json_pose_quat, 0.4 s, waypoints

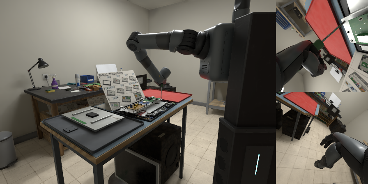R 469 -516 184, 0 0 -100, 84 54 0, 63, tips 16 7 123, 27 86 125, 6 86 125, -16 86 121. L 612 312 169, 76 61 -21, -52 77 37, 0, tips 23 -35 94, 25 -41 67, 6 -39 66, -13 -37 59. Base. Camera -683 453 370, 98 1 -22, 1 -100 -1
{"right": {"position": [0.469, -0.516, 0.184], "rotation": [0.000, 0.477, 0.879, 0.000], "gripper": 0.063, "thumb": [0.016, 0.007, 0.123], "index": [0.027, 0.086, 0.125], "middle": [0.006, 0.086, 0.125], "ring": [-0.016, 0.086, 0.121]}, "left": {"position": [0.612, 0.312, 0.169], "rotation": [0.540, -0.112, 0.771, 0.318], "gripper": 0.000, "thumb": [0.023, -0.035, 0.094], "index": [0.025, -0.041, 0.067], "middle": [0.006, -0.039, 0.066], "ring": [-0.013, -0.037, 0.059]}, "base": [0.000, 0.000, 0.000]}

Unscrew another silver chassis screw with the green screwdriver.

{"right": {"position": [0.470, -0.516, 0.183], "gripper": 0.062, "thumb": [0.017, 0.008, 0.123], "index": [0.027, 0.085, 0.125], "middle": [0.006, 0.087, 0.125]}, "left": {"position": [0.608, 0.319, 0.168], "rotation": [0.520, -0.155, 0.761, 0.355], "thumb": [0.023, -0.036, 0.094], "index": [0.024, -0.041, 0.066], "middle": [0.006, -0.042, 0.063], "ring": [-0.013, -0.039, 0.059]}}
